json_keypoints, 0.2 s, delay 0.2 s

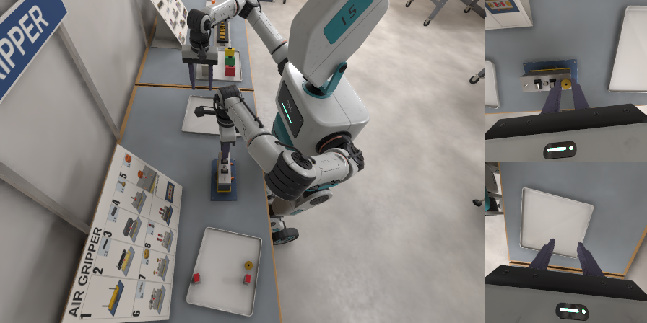R 419 -266 1029, 0 0 -100, 99 -17 0, 58. L 378 44 975, 0 0 -100, -9 -100 0, 24. Base. Camera 499 542 1676, -21 -52 -83, -97 22 10
{"right": {"points": [419.4, -265.7, 1149.2, 381.1, -259.3, 1029.1, 457.8, -272.7, 1029.2]}, "left": {"points": [377.7, 44.3, 1095.0, 375.9, 22.1, 975.0, 380.1, 66.4, 975.0]}, "base": [0.0, 0.0, 0.000]}

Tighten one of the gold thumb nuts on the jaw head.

{"right": {"points": [419.3, -265.6, 1149.5, 381.1, -259.1, 1029.4, 457.8, -272.5, 1029.5]}, "left": {"points": [378.0, 44.6, 1095.1, 369.5, 39.2, 975.1, 386.6, 49.5, 975.1]}, "base": [-0.1, 0.0, 0.000]}
